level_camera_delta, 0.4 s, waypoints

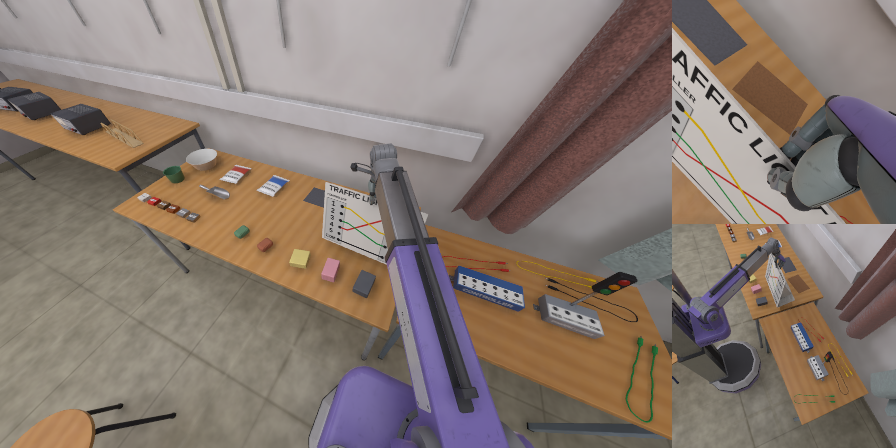R 141 596 644, -8 95 -30, 27 31 91, 0, tips 15 42 122, 21 55 121, 4 52 123, -12 50 118, -27 50 106. Base. Head 23 49. Camera 926, 0 75 66, 100 0 0

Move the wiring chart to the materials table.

R475532513500500500500t500532482i499484494m501483489r500498499l500500501 B500500500 E500500
